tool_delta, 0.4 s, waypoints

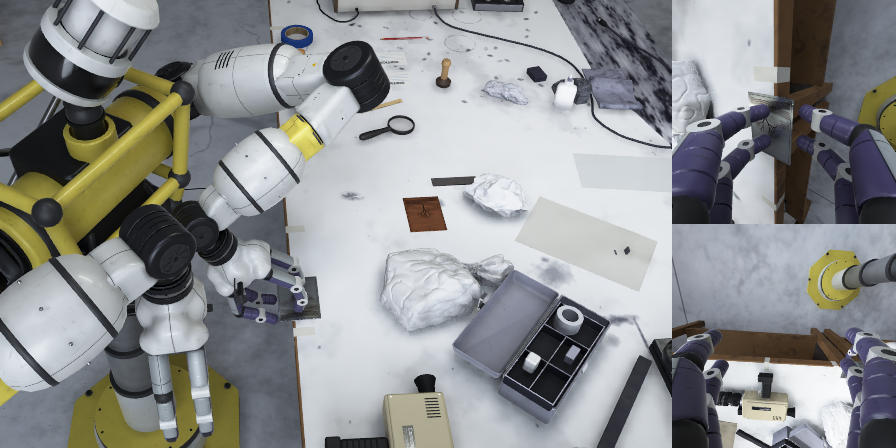R -235 1130 716, 0 100 0, -18 0 98, 202, tips 29 -117 235, 29 116 235, -29 116 235, -29 -116 235. L -85 1406 1083, 53 85 7, -84 53 -10, 47, tips 29 37 234, 29 -36 234, -29 -35 234, -29 36 234. Camera 1413, 2 72 69, 100 -3 0

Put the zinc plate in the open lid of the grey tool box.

R500501500i500500500m500500500r500500500 L500477513500501501502t500501501i500499501m500498501r500502501
